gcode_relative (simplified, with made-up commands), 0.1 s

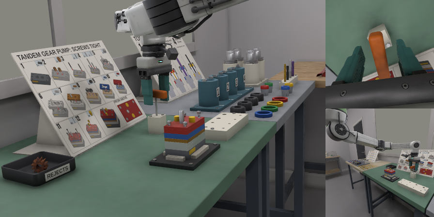R 743 -451 941, 0 0 -100, 62 79 0, 56. Base. Camera 612 724 1169, 10 -97 -21, -99 -8 -6

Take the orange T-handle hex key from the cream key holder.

G91 G1 X-0.3 Y0.2 Z-7.8 A0.0 B0.0 C0.0 S37.9
